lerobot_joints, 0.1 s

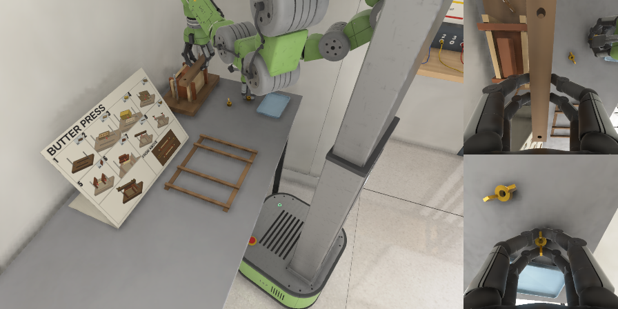R joints -8 -41 75 50 149 101 -140, 390 -157 20, 0 0 -100, 46 -89 0, 0, tips 19 -6 145, 18 7 145, -18 7 145, -18 -6 145. L joints -26 11 63 28 46 -128 88, 537 -21 184, -1 1 -100, -96 -28 1, 25, tips 19 20 146, 18 -22 145, -18 -21 146, -18 20 146. Torso joints 803. Base. Camera -200 742 819, 41 -54 -74, -79 -61 0
{"right_j1.pos": -7.8, "right_j2.pos": -41.2, "right_j3.pos": 75.0, "right_j4.pos": 49.7, "right_j5.pos": 148.7, "right_j6.pos": 100.6, "right_j7.pos": -140.4, "right_grip.pos": 0, "right_thumb_x.pos": 18.7, "right_thumb_y.pos": -6.3, "right_thumb_z.pos": 145.0, "right_index_x.pos": 18.4, "right_index_y.pos": 6.7, "right_index_z.pos": 145.4, "right_middle_x.pos": -18.4, "right_middle_y.pos": 6.7, "right_middle_z.pos": 145.4, "right_ring_x.pos": -18.4, "right_ring_y.pos": -6.4, "right_ring_z.pos": 145.4, "left_j1.pos": -25.7, "left_j2.pos": 10.5, "left_j3.pos": 63.2, "left_j4.pos": 27.8, "left_j5.pos": 45.7, "left_j6.pos": -128.2, "left_j7.pos": 87.8, "left_grip.pos": 20, "left_thumb_x.pos": 18.5, "left_thumb_y.pos": 19.5, "left_thumb_z.pos": 145.8, "left_index_x.pos": 18.4, "left_index_y.pos": -21.8, "left_index_z.pos": 145.4, "left_middle_x.pos": -18.4, "left_middle_y.pos": -21.3, "left_middle_z.pos": 145.7, "left_ring_x.pos": -18.4, "left_ring_y.pos": 20.1, "left_ring_z.pos": 145.5, "t1.pos": 803.0, "forward.pos": 0.0, "left.pos": 0.0, "turn_left.pos": 0.0}

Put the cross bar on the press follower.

{"right_j1.pos": -7.7, "right_j2.pos": -41.2, "right_j3.pos": 75.0, "right_j4.pos": 49.7, "right_j5.pos": 148.8, "right_j6.pos": 100.7, "right_j7.pos": -140.5, "right_grip.pos": 0, "right_thumb_x.pos": 18.6, "right_thumb_y.pos": 21.4, "right_thumb_z.pos": 126.2, "right_index_x.pos": 18.4, "right_index_y.pos": -33.8, "right_index_z.pos": 114.0, "right_middle_x.pos": -18.4, "right_middle_y.pos": -33.4, "right_middle_z.pos": 114.4, "right_ring_x.pos": -18.4, "right_ring_y.pos": 34.8, "right_ring_z.pos": 113.2, "left_j1.pos": -26.2, "left_j2.pos": 20.7, "left_j3.pos": 54.9, "left_j4.pos": 24.0, "left_j5.pos": 43.1, "left_j6.pos": -124.1, "left_j7.pos": 85.8, "left_grip.pos": 8, "left_thumb_x.pos": 18.4, "left_thumb_y.pos": -7.9, "left_thumb_z.pos": 132.4, "left_index_x.pos": 19.4, "left_index_y.pos": 15.2, "left_index_z.pos": 125.5, "left_middle_x.pos": -17.4, "left_middle_y.pos": 16.8, "left_middle_z.pos": 125.7, "left_ring_x.pos": -17.4, "left_ring_y.pos": -16.9, "left_ring_z.pos": 125.5, "t1.pos": 803.0, "forward.pos": 0.0, "left.pos": 0.0, "turn_left.pos": 0.0}
